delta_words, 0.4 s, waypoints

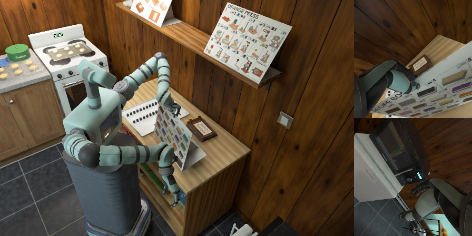R -3 992 627, -23 96 -18, 59 -1 -81, 55, tips 13 6 105, 18 73 105, 4 74 106. L 22 1064 1252, -5 100 -6, -74 -7 -66, 0, tips 12 -34 104, 20 -42 105, 7 -44 105. Base. Camera 1391, 2 65 76, 100 -3 0

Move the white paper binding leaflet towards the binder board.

R right 0 open 1t500500500i500500500m500500500 L right 5 down 29 away 3 tipleft 1 open 1t507476488i496512494m496513492 B500500500
